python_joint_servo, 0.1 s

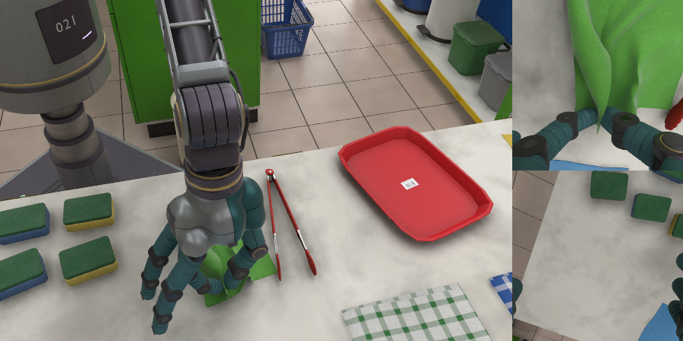R joints 43 26 3 97 -23 46 -96, 523 -663 276, 0 0 -100, 34 94 0, 202, tips 0 -119 232, 37 116 235, 0 116 235, -37 116 235. L joints -21 98 21 30 -42 60 -81, 813 -310 43, 6 -9 -99, 55 83 -5, 0, tips 0 16 232, 37 -124 232, 0 -10 236, -37 -124 232. Torso joints 237. Camera 1102 -658 797, -37 58 -72, 85 53 0
right.servo_j([0.749, 0.453, 0.053, 1.699, -0.405, 0.795, -1.673])
right.gripper.move(0.202)
right.move_thumb(0.000, -0.119, 0.232)
right.move_index(0.037, 0.116, 0.235)
right.move_middle(0.000, 0.116, 0.235)
right.move_ring(-0.037, 0.116, 0.235)
left.servo_j([-0.368, 1.713, 0.361, 0.524, -0.729, 1.053, -1.419])
left.gripper.move(0.000)
left.move_thumb(0.000, 0.016, 0.232)
left.move_index(0.037, -0.124, 0.232)
left.move_middle(0.000, -0.010, 0.236)
left.move_ring(-0.037, -0.124, 0.232)
torso.move(0.237)

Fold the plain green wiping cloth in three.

left.servo_j([-0.357, 1.724, 0.370, 0.516, -0.722, 1.043, -1.434])
left.move_thumb(0.000, -0.011, 0.220)
left.move_index(0.037, -0.125, 0.232)
left.move_middle(0.000, 0.030, 0.213)
left.move_ring(-0.037, -0.125, 0.232)
